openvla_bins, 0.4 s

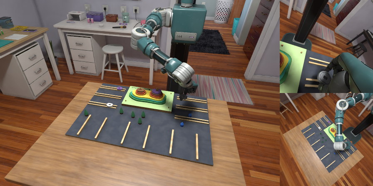R 231 17 936, -1 80 60, 59 -48 65, 17, tips 15 25 124, 15 69 125, 6 45 64, -10 42 57, -22 41 53. Camera 667, 0 -80 -60

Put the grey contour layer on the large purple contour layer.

125 115 119 128 175 164 3 128 128 128 128 128 128 128 128 128 128 128 128 128 128 128
